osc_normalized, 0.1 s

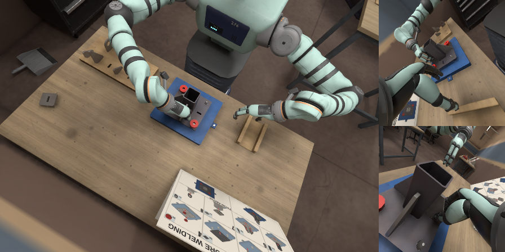R 534 35 71, -20 3 -98, -3 100 3, 0, tips 12 33 104, 17 45 106, 3 46 105. L 436 252 118, 0 0 -100, -34 94 0, 70, tips 13 2 105, 18 -81 106, 3 -81 105. Base. Camera 771 111 690, -32 -5 -95, -49 87 12

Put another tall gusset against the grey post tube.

[0.003, -0.001, -0.005, 0.000, 0.000, 0.000, 1.00, 0.000, 0.000, 0.000, 0.000, 0.000, 0.000, 0.000, 0.000, 0.000, 0.000, 0.000, 0.000, 0.000, 0.000, 0.000, -0.74, 0.000, 0.000, 0.000, 0.000, 0.000, 0.000, 0.000, 0.000, 0.000, 0.000, 0.000, 0.000]
